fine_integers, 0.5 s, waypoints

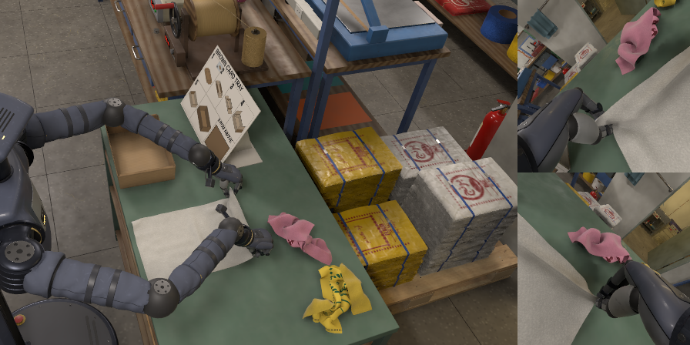R 723 -167 886, 6 0 -100, 99 13 6, 0, tips 13 38 125, 17 50 125, 4 43 122, -10 43 56, -22 42 51. L 723 89 884, 5 0 -100, -99 15 -5, 0, tips 15 -37 125, 24 -49 125, 7 -51 127, -10 -43 56, -22 -42 51. Base. Camera 224 -1038 2270, 33 62 -72, 93 -36 11
72290,-16653,88568,20376,23291,557,0,1312,3764,12495,1717,4954,12507,362,4282,12212,-1003,4312,5580,-2169,4163,5103,72324,8921,88394,-20251,23470,-471,0,1512,-3721,12545,2363,-4904,12520,724,-5140,12676,-1006,-4332,5574,-2189,-4206,5083,0,0,0

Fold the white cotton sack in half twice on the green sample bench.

75313,-16618,86617,20037,22783,1384,24,1783,6312,11465,1993,3678,11993,510,3918,11952,-1017,4341,5558,-2105,4091,5127,75355,8849,86442,-19907,22937,-1300,0,1742,-6483,11433,1987,-3690,11963,464,-3789,11846,-1020,-4301,5567,-2153,-4205,5082,0,0,-4
